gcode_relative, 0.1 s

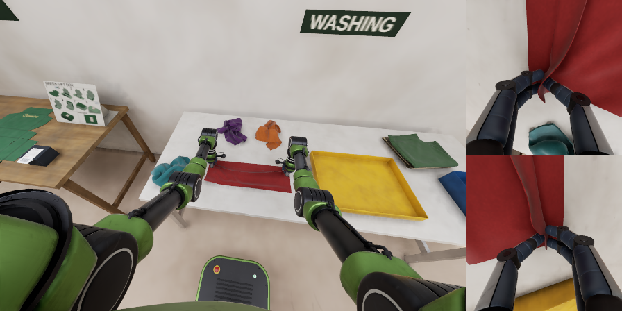R 677 -230 31, 27 0 -96, 96 0 27, 0, tips 0 -7 146, 12 10 147, -12 10 147. L 676 215 29, 26 0 -97, -97 0 -26, 0, tips 0 5 146, 12 -8 147, -12 -8 147. Base. Head 8 52. Camera 111 10 862, 61 9 -79, 14 -99 0

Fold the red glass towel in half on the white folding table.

T1 G91 G1 X0.6 Y0.3 Z-0.4
T2 G91 G1 X0.0 Y0.0 Z0.0 A0.0 B0.0 C0.0 S0.1
